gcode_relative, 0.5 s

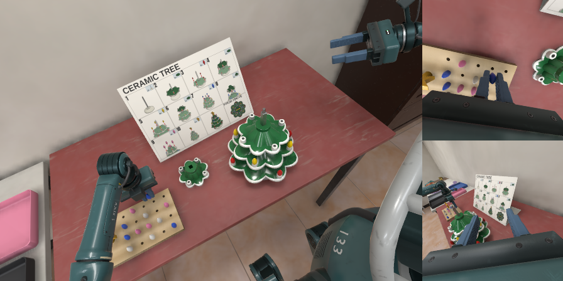R 484 -246 1111, 59 76 -26, 79 -61 0, 56. L 484 391 870, 0 0 -100, 0 -100 0, 14. Base. Camera 128 231 1518, 56 -13 -82, -43 -89 -15

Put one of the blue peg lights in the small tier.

T2 G91 G1 X8.5 Y-62.4 Z72.8 A0.0 B0.0 C0.0 S9.6
